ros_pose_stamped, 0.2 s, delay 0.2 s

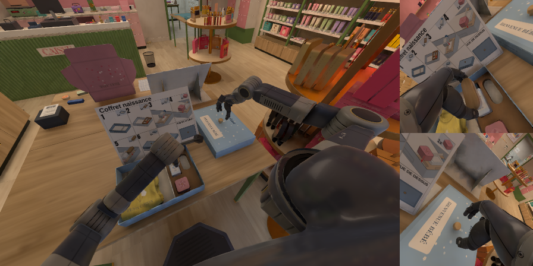R 546 -389 147, 0 0 -100, 100 -2 0, 58, tips 15 10 124, 24 83 125, 6 83 125, -10 41 66, -22 39 60. L 434 -66 115, -1 1 -100, -100 5 1, 83, tips 15 1 124, 24 -98 125, 6 -95 125, -10 -42 56, -22 -42 51. Base. Head -26 49. Camera 104 -36 617, 59 -29 -75, -44 -90 0
right_pose: {position: {x: 0.5455, y: -0.3886, z: 0.1474}, orientation: {x: 0.714, y: 0.700, z: 0.002, w: 0.001}}
right_gripper: {position: 0.0575}
right_thumb: {thumb_x: 0.0150, thumb_y: 0.0103, thumb_z: 0.1244}
right_index: {index_x: 0.0242, index_y: 0.0828, index_z: 0.1255}
right_middle: {middle_x: 0.0064, middle_y: 0.0829, middle_z: 0.1255}
right_ring: {ring_x: -0.0097, ring_y: 0.0407, ring_z: 0.0656}
right_little: {little_x: -0.0215, little_y: 0.0392, little_z: 0.0598}
left_pose: {position: {x: 0.4336, y: -0.0658, z: 0.1149}, orientation: {x: 0.690, y: -0.723, z: -0.006, w: 0.001}}
left_gripper: {position: 0.0826}
left_thumb: {thumb_x: 0.0149, thumb_y: 0.0013, thumb_z: 0.1242}
left_index: {index_x: 0.0241, index_y: -0.0977, index_z: 0.1255}
left_middle: {middle_x: 0.0056, middle_y: -0.0948, middle_z: 0.1255}
left_ring: {ring_x: -0.0104, ring_y: -0.0420, ring_z: 0.0559}
left_little: {little_x: -0.0220, little_y: -0.0420, little_z: 0.0508}
base: {forward: 0.0000, left: 0.0000, turn_left: 0.000}
head: {pan: -0.451, tilt: 0.849}

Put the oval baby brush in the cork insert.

right_pose: {position: {x: 0.5452, y: -0.3884, z: 0.1472}, orientation: {x: 0.714, y: 0.700, z: 0.002, w: 0.001}}
right_gripper: {position: 0.0573}
right_thumb: {thumb_x: 0.0149, thumb_y: 0.0101, thumb_z: 0.1244}
right_index: {index_x: 0.0242, index_y: 0.0829, index_z: 0.1255}
right_middle: {middle_x: 0.0064, middle_y: 0.0831, middle_z: 0.1254}
right_ring: {ring_x: -0.0097, ring_y: 0.0407, ring_z: 0.0649}
right_little: {little_x: -0.0213, little_y: 0.0393, little_z: 0.0598}
left_pose: {position: {x: 0.4413, y: -0.1076, z: 0.0921}, orientation: {x: 0.697, y: -0.717, z: -0.003, w: -0.001}}
left_gripper: {position: 0.0677}
left_thumb: {thumb_x: 0.0158, thumb_y: -0.0155, thumb_z: 0.1250}
left_index: {index_x: 0.0225, index_y: -0.0875, index_z: 0.1270}
left_middle: {middle_x: 0.0060, middle_y: -0.0878, middle_z: 0.1253}
left_ring: {ring_x: -0.0106, ring_y: -0.0422, ring_z: 0.0557}
left_little: {little_x: -0.0215, little_y: -0.0416, little_z: 0.0511}
base: {forward: -0.0001, left: 0.0001, turn_left: 0.000}
